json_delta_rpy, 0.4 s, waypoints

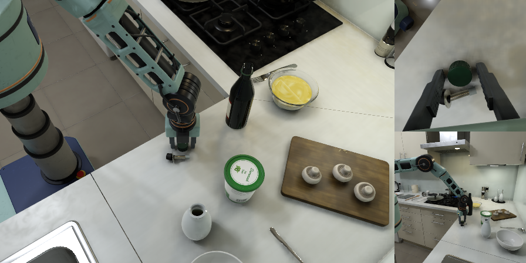R 351 -576 4, 0 0 -100, 84 -55 -1, 45. Camera 95 -973 794, 34 44 -83, 82 -58 3

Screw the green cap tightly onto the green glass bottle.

{"arm": {"position": {"x": 0.1, "y": -0.3, "z": -1.8}, "rotation": {"roll": -0.5, "pitch": -0.8, "yaw": -0.4}, "grip": 0.07}}
